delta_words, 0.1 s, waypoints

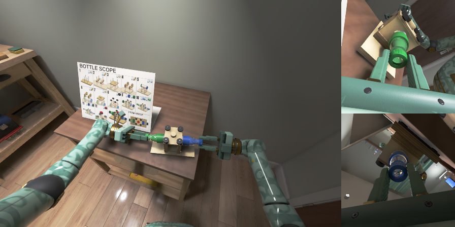R 137 508 289, -98 7 18, -7 76 -64, 31. L -113 507 317, 98 8 -16, -7 -65 -76, 31. Base. Head 3 48. Camera 1333, 0 74 67, 100 0 0

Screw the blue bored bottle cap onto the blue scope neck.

R left 3 tipleft 1 close 1 L right 3 up 1 tipaway 1 close 1 B500500500
